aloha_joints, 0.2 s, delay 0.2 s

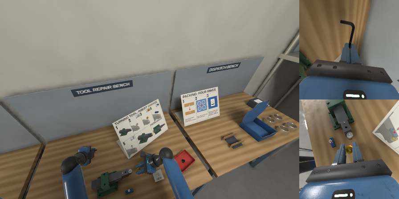R joints -23 2 98 43 -87 108, 399 84 85, -10 70 -71, 99 14 0, 24. L joints 33 -8 119 18 -72 -115, 478 395 136, 68 9 -73, 72 9 68, 6. Torso joints 771. Base. Camera 117 4 860, 79 4 -62, 5 -100 0
[0.575, -0.146, 2.081, 0.319, -1.249, -2.010, 0.06, -0.402, 0.038, 1.713, 0.746, -1.517, 1.885, 0.25, 0.771, 0.000, 0.000, 0.000]

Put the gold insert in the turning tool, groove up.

[0.577, -0.153, 2.085, 0.324, -1.239, -2.014, 0.00, -0.506, 0.206, 1.512, 0.778, -1.591, 1.754, 0.21, 0.771, 0.000, 0.000, 0.000]
